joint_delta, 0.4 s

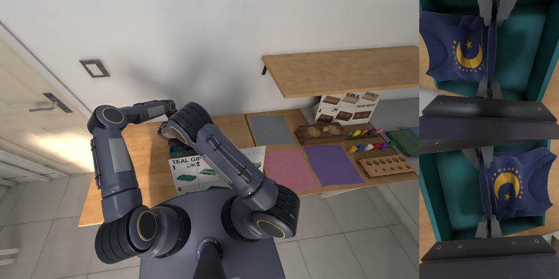R joints -48 79 -19 74 -18 47 54, 481 73 58, 14 -27 -95, -1 -96 27, 7. L joints 9 73 24 64 -35 51 -158, 599 75 57, -2 -28 -96, 1 96 -28, 7. Torso joints 589. Base. Head -8 58. Camera 43 -8 808, 52 -7 -85, -14 -99 0

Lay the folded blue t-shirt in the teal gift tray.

R500511507478505508500497 L508498495501495499494497 B500500500 E499500
